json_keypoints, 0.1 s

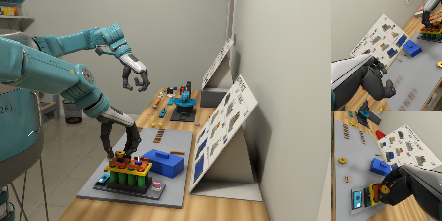R 476 -65 113, 0 0 -100, 78 62 0, 29, tips 15 25 124, 24 68 125, 6 69 125. L 437 266 199, -1 0 -100, -97 25 1, 12, tips 18 -28 107, 18 -66 108, 6 -44 74. Camera 700 -760 442, -14 95 -28, 99 15 2
{"right": {"points": [476.0, -64.7, 232.9, 457.3, -80.4, 112.9, 495.3, -50.1, 112.9], "thumb": [15.3, 24.8, 124.2], "index": [24.1, 68.4, 125.4], "middle": [6.2, 68.6, 124.9]}, "left": {"points": [437.4, 265.4, 318.8, 421.3, 269.8, 198.9, 452.1, 261.9, 198.7], "thumb": [17.6, -27.8, 106.6], "index": [17.9, -65.7, 108.2], "middle": [6.4, -43.5, 73.8]}}

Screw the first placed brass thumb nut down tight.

{"right": {"points": [477.2, -66.5, 232.9, 463.6, -85.9, 112.8, 491.2, -45.9, 113.0], "thumb": [14.8, 24.2, 124.2], "index": [24.2, 67.6, 125.4], "middle": [6.2, 68.1, 125.0]}, "left": {"points": [437.4, 265.7, 318.2, 421.2, 270.1, 198.3, 451.9, 262.3, 198.0], "thumb": [17.6, -27.9, 106.6], "index": [17.9, -65.0, 108.2], "middle": [6.4, -43.6, 73.7]}}
